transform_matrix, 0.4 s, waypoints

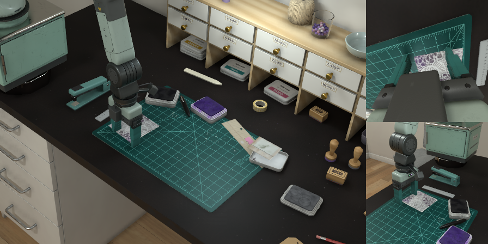R 461 23 16, 0 0 -100, -99 11 0, 76. Camera 1435 -907 1180, -49 60 -64, 75 66 4
matrix: -0.106 -0.994 -0.004 0.461 -0.994 0.106 0.001 0.023 -0.001 0.004 -1.000 0.016; gripper: 0.076

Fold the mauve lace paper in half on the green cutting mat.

matrix: -0.105 -0.994 0.000 0.458 -0.994 0.105 -0.001 0.023 0.001 -0.001 -1.000 0.030; gripper: 0.070
